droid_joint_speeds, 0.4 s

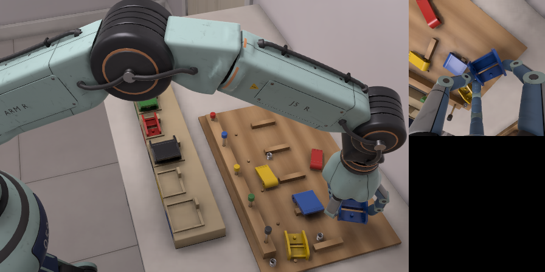R joints 16 50 57 10 65 63, 628 -151 80, 5 11 -99, 13 -99 -10, 38, tips 0 -12 146, 51 29 147, -9 4 146. Torso joints 280. Base. Camera 273 -580 794, 16 67 -73, 97 -23 0

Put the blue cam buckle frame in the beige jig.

[0.02, -0.54, 0.85, 0.03, -0.28, -0.31, 0.84, 0.000, 0.000, 0.000, 0.000, 0.000, 0.000, 0.000, 0.000, 0.000, 0.000, 0.000, 0.000, 0.000]
